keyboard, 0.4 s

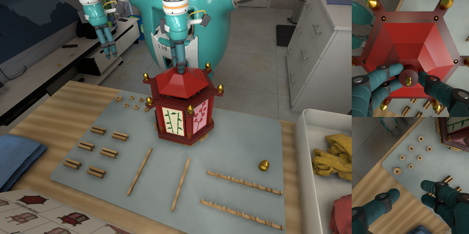R -252 292 586, 1 100 -3, 50 -3 -86, 30, tips 0 -24 145, 12 23 146, -12 23 147. L -7 291 467, 1 100 1, 13 1 -99, 17, tips 0 17 145, 12 -18 147, -12 -17 146. Base. Camera 1340, -5 74 67, 100 7 0

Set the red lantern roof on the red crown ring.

L> d1 f4 x15
